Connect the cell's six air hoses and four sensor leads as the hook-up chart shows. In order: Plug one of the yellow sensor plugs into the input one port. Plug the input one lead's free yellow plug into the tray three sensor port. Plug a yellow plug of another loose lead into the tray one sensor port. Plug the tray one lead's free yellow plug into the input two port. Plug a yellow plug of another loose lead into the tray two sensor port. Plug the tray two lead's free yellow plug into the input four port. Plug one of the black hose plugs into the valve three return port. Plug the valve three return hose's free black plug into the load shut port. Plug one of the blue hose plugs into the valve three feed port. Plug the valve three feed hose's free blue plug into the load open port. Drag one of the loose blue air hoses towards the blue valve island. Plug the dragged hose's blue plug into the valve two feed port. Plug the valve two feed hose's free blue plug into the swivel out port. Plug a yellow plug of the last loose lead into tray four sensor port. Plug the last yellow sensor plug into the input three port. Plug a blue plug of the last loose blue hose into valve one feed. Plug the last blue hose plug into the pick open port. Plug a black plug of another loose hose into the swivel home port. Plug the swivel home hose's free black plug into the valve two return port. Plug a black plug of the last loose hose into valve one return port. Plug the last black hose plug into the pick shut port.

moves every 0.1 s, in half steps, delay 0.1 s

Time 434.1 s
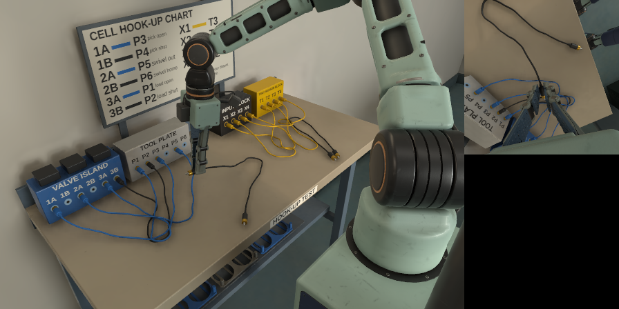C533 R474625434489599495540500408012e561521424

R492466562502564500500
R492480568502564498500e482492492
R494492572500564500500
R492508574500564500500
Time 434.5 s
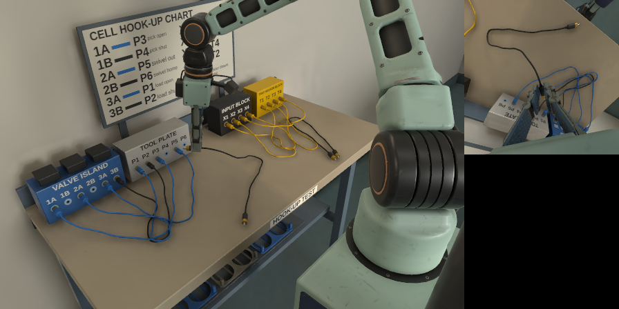C533 R473618449489599501492500400012e558517420

R492522570502562500500
R492534564502562500500
R492542562502562500500e464524514
R488550562504552500500e462536520
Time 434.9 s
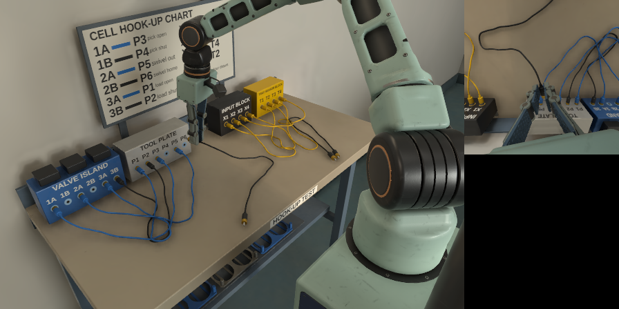C533 R471623464490599505446499416012e551520422

R484556560504538500500
R482556550502520500500
R480550536
R482538522
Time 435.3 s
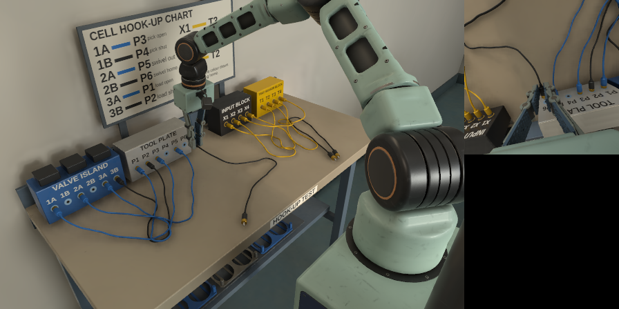C533 R468635476493599508427500431012e543530427

R486526514
R494514506
hold
R500500500
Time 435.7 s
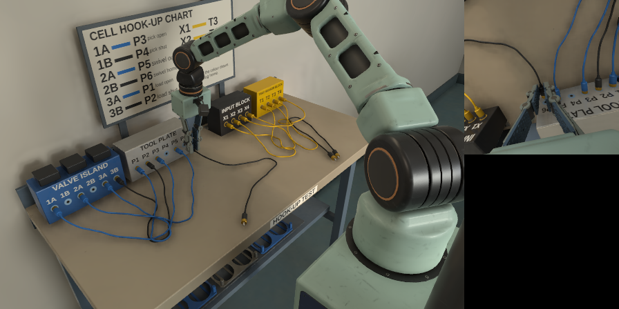C533 R466640478492599509428501431012e539536429

hold
hold
R498500502
R494502506
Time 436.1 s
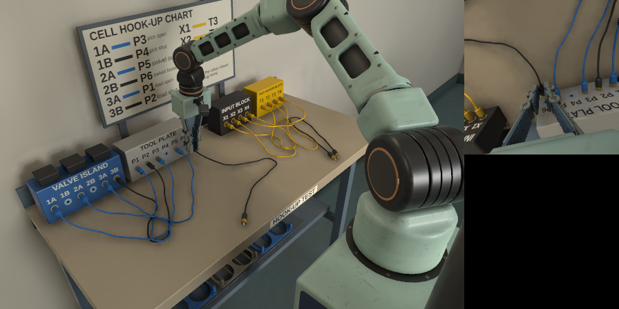C533 R466640479492599509428501431012e539536429

R492502508
R492502510
R492500508
R492500508
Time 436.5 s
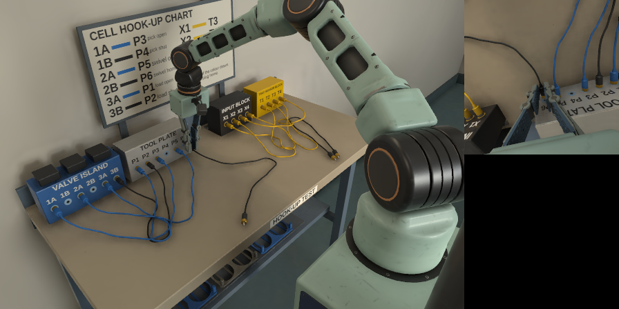C533 R464640480493599509428501431012e537538429

R490500510
R488500512
R484500514
R484500516
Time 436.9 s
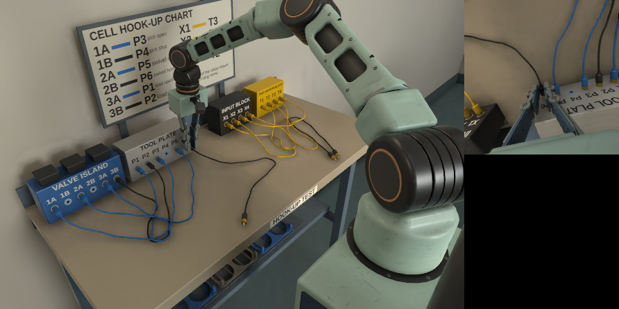C533 R463640481494599508428501431012e536539429

R482500518
R482502518504500504500
R484500516
R482500518
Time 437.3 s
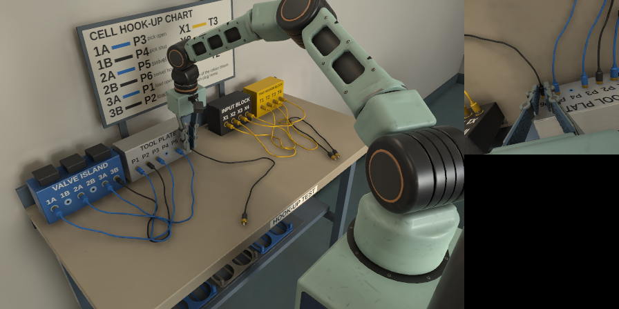C533 R463640482494600508428501431012e534541430

R480500520
R478500522
R498504502500500500500
hold
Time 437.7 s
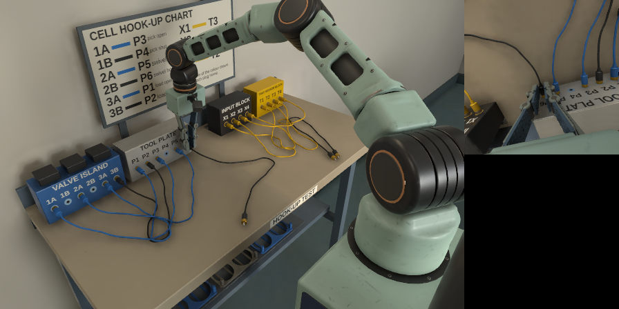C533 R462640482495600506428501431013e533542430

hold
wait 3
R500504500
hold
R502504498
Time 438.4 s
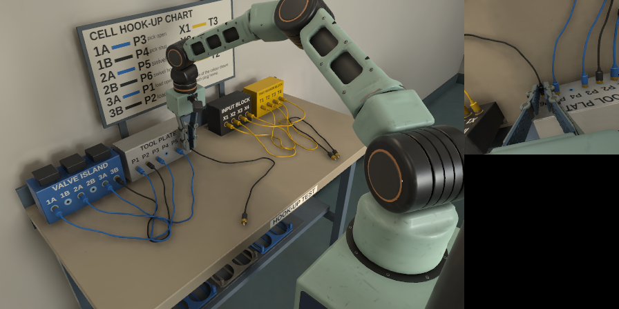C533 R462640482495600507428501431012e533541430

hold
hold
R502504498498500498512
hold
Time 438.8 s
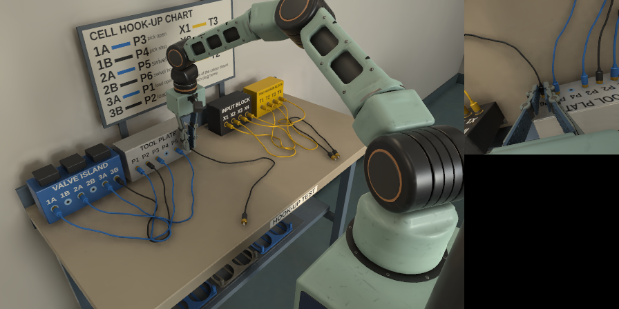C533 R462640482494600507428501431012e534541429

hold
hold
R500496500
R504482496
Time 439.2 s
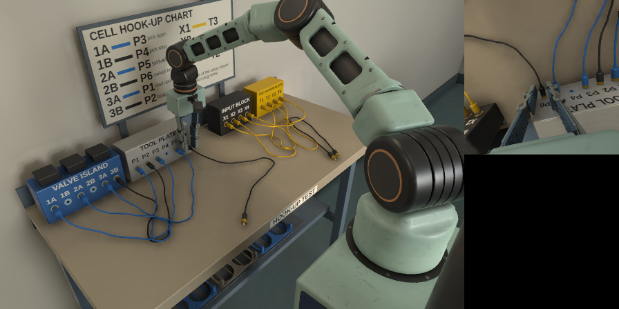C533 R463641482495600506428501431025e533541430

R510462488502498500500
R526448466502490502500
R538446444500480502503
R544458434502460504500e574436482
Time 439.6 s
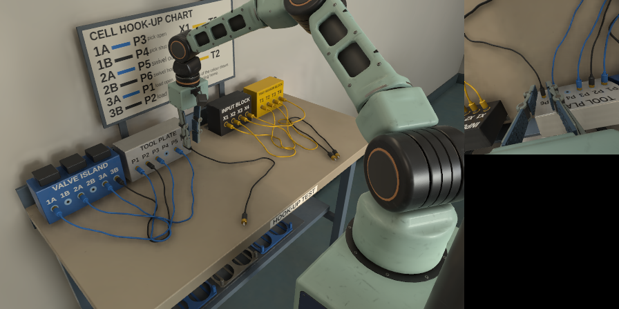C533 R466632477494600507432501427025e538534428

R540478434502442506500
R538492438500434506500
R536498438500432506500
R534500438500432508500
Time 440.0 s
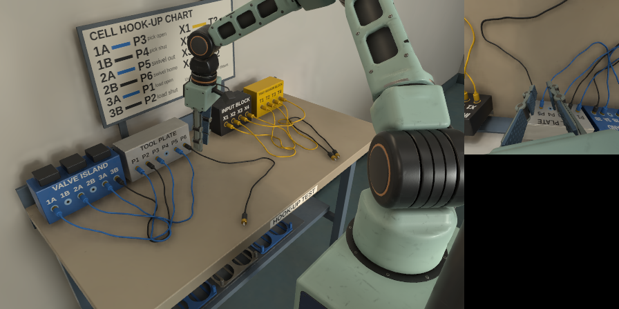C533 R475628463487599505468501405028e554522424

R536500438498430508500e574506504
R536502438496430508500e574518508
R536504438496432508500e568524508
R534502438496432508500e562528508
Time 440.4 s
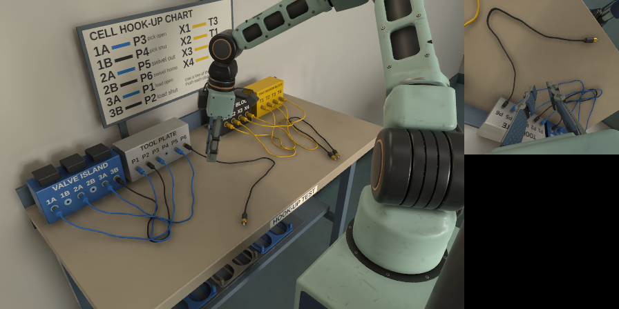C533 R483628449480598496521501402028e569521423

R534502440494432506500e554532510
R536504438494432506500e548536512
R536504438494434506500
R536504438492432504500
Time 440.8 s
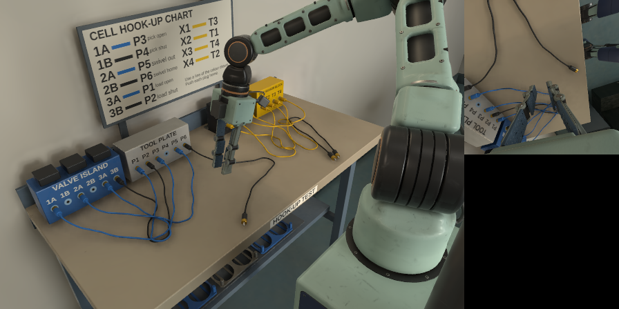C533 R491629433481597482571501429028e584529425

R536506440492432504500
R534508442492436502500
R532510446492442502500e506534514
R528516450492454500500e504532514
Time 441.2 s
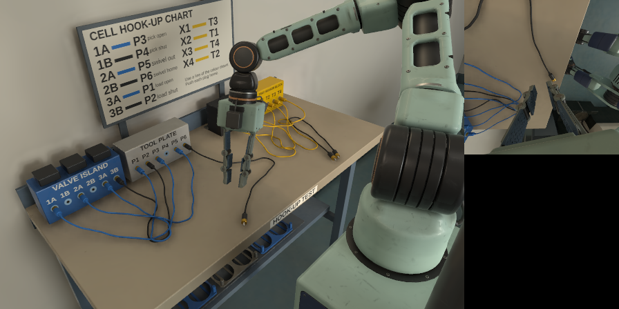C533 R498630422490595471594500466028e587534427

R528526458494466500500
R518528472498480500500
R508528488498490500500
R500518498
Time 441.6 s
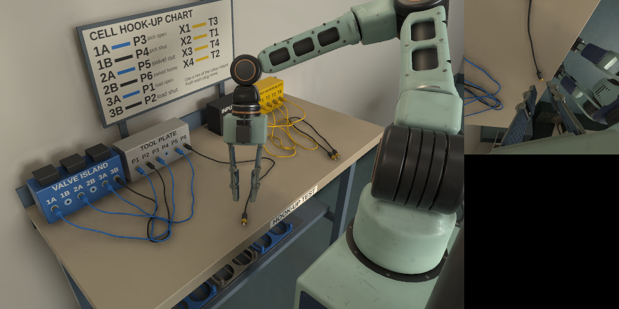C533 R503635414496594467599499488028e588540429

hold
hold
hold
R500516502
R500532506502500500500
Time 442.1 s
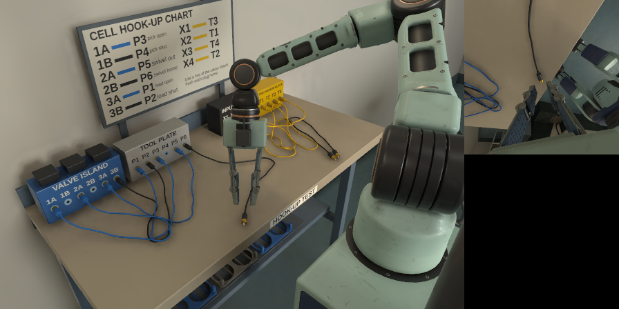C533 R503637414497594466599499488028e587541430

R498544508
R498546506502498500500
R500540502e492526510
R500528502
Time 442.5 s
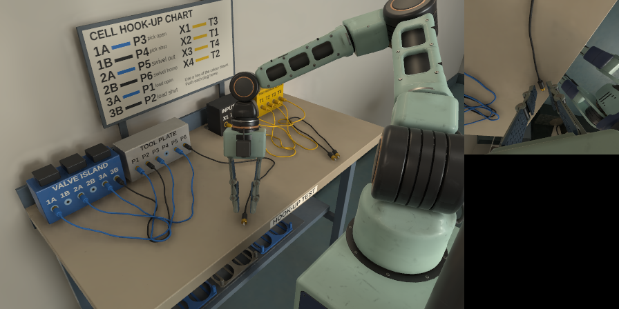C533 R503646416497594466599499489028e585545432

R500516502
hold
R500502500500500500497
R500502500500500500490
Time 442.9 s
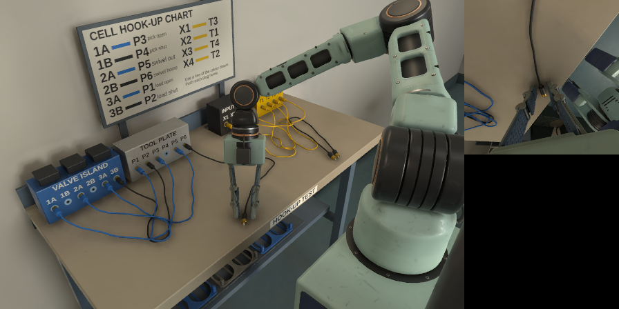C533 R503649416497594467599499489027e585548433

R500504500500500500490
R502502500500500498479
hold
hold
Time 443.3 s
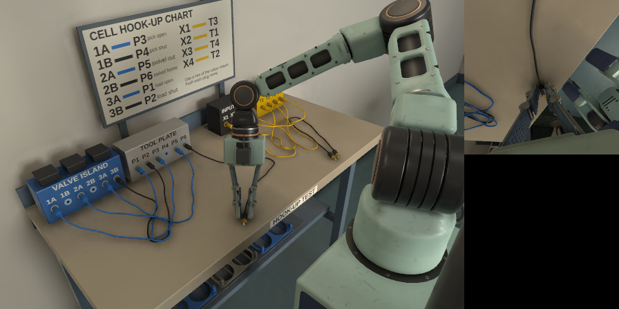C533 R503649416497594467599499489014e585548433

hold
hold
hold
R500482500
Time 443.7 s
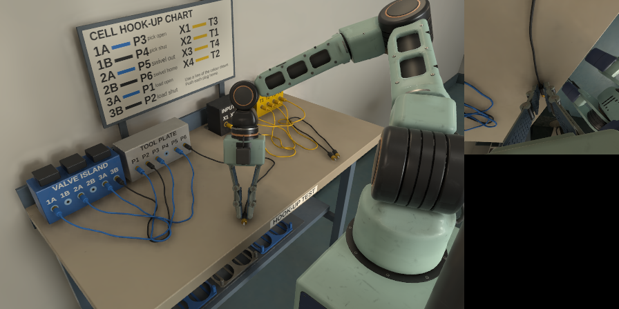C533 R503649416497594467599499489013e584548433

R498458500500502500500
R484434500500512500500
R468420500500524500500e502458484
R450418500500542500500e496454482
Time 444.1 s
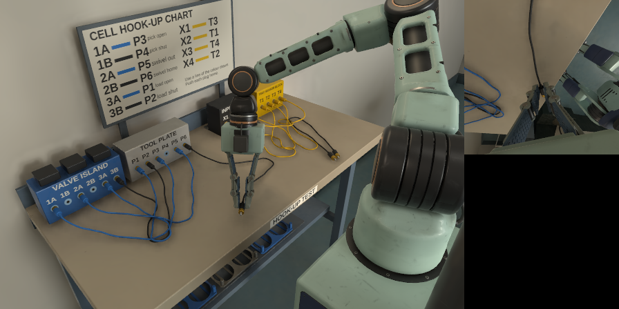C533 R500639416495594468599499483013e585542431

R436424502500558500500
R426436502498566500500
R422446502498566502500
R422450502500566502500
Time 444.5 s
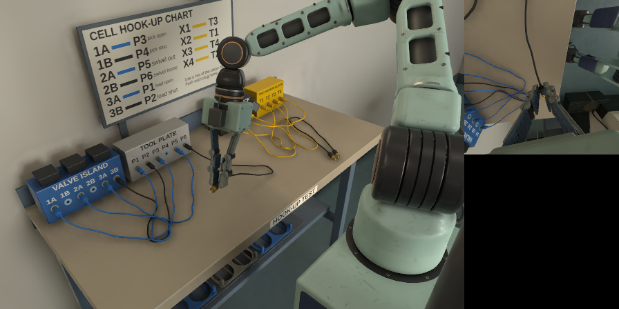C533 R486623416482595473582499442013e582530426

R422452502502566502500e458438468
R416460504502568502500
R414470506500568502500
R408482506500568502500
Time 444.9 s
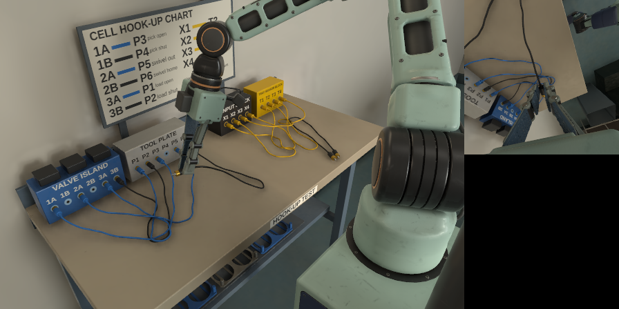C533 R468613417470594486543500410013e572517419

R410496504500566500500
R408512504502568500500
R412524506502566502500e390476452
R416532506502568502500e388490454
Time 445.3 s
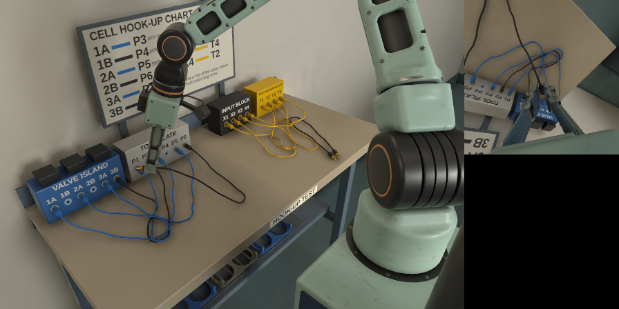C533 R448614418467595502494500400013e550506409

R420542506502568500500e384504454
R422548506504566500500e382518454
R422552508504564500500e384534460
R420560514504554500500e390554474
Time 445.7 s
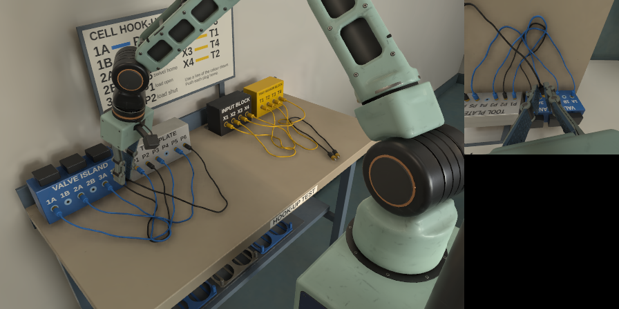C533 R430623419472594518446500416013e525507401

R424564518502536500500
R438562520502520502500
R456556520
R476544518
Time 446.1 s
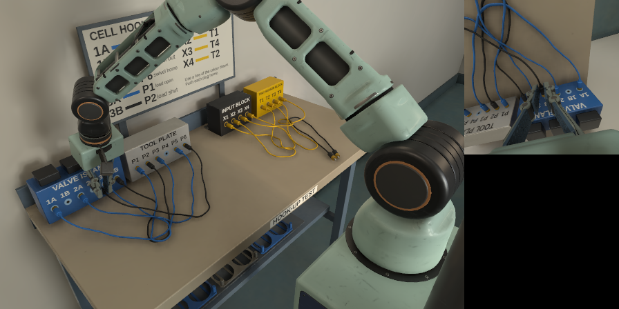C533 R414635423477594525428501431013e505521398

R488532516
R494518510
hold
hold
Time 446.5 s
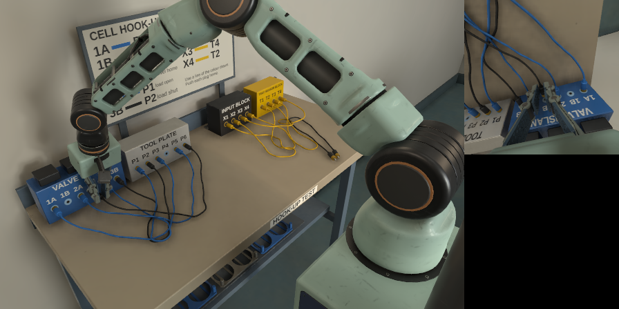C533 R411641426477594525428501431013e501527399

hold
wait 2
R498500504
R494498506
R492500508
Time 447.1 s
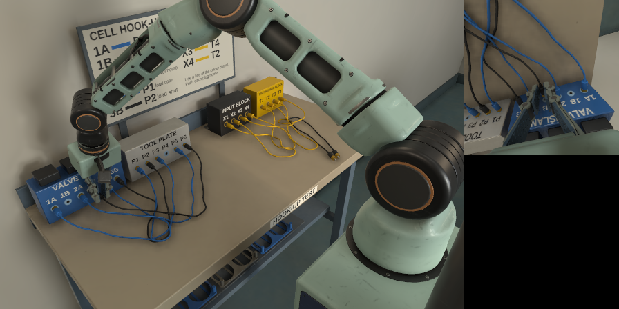C533 R411641426477594526428501431013e501527399

R492500508
R492500508
R492500508
R490500510
